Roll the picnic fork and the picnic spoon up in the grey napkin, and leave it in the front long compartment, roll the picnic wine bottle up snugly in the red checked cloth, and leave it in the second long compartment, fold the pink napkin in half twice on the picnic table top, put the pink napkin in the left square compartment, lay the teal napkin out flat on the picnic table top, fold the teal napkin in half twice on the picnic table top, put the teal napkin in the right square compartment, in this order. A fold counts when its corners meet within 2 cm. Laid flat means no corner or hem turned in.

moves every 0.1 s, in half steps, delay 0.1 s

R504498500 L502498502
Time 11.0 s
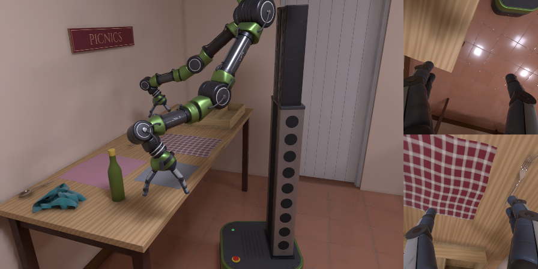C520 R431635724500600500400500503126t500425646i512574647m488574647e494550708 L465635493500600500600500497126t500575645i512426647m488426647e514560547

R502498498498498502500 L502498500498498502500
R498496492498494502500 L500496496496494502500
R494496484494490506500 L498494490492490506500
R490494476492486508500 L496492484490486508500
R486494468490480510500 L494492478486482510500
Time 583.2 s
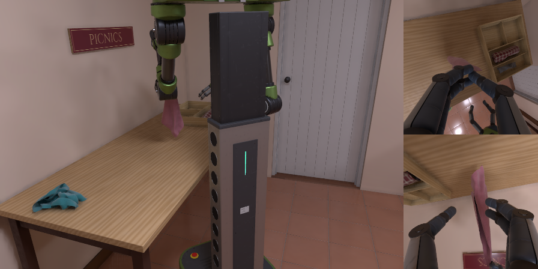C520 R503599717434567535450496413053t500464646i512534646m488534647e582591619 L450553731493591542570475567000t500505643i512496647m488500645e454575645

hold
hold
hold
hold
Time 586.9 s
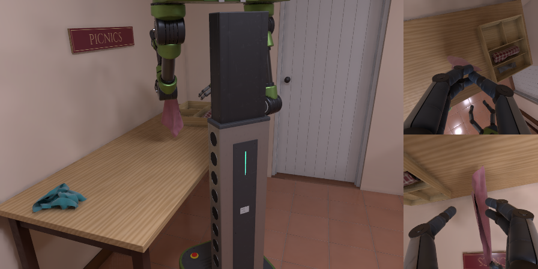C520 R503599717434567535450496413053t500464646i512534646m488534647e582591619 L450553731493591542570475567000t500505643i512496647m488500645e454575645

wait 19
Rt500501500i500499500m500499500
R496502500500498500500t500502500
R490506504500494500500t500507498i500495499m500495499
R482512512500490500500t500502500i500499500m500498500
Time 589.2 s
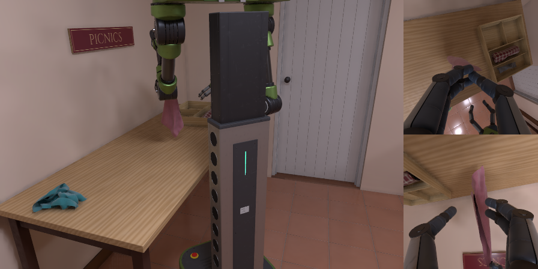C520 R502600717434567534451496413049t500467645i512533646m488533647e582591620 L450553731493591542570475567000t500505643i512496647m488500645e454575645

R476516518500484500500t500507499i500494499m500494499
R470520522502480500500t500500501i500499501m500499501
R466522524502478500500t500504500i500496500m500496500
R462526526502476500500t500498501i500501501m500501501
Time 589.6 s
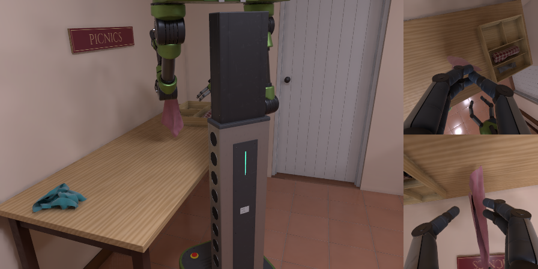C520 R497603721431567527460497408042t500470645i512530646m488529647e578592623 L450553731493591542570475567000t500505643i512496647m488500645e454575645

R460526526502476500500m500501500
R462526526502476500500
R462526526502476500500
R462526528502476500500
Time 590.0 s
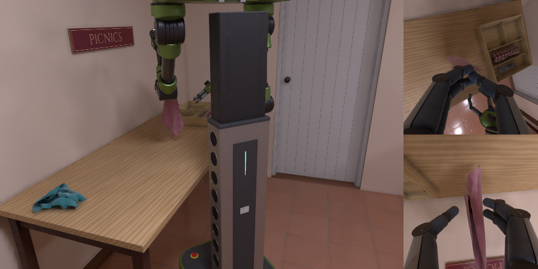C520 R490608725428567518474497404044t500469646i512530647m488530647e573593629 L450553731493591542570475567000t500505643i512496647m488500645e454575645

R460526528502476498500
R460524528502476498500
R460524528502476500500
R460524528502476500500
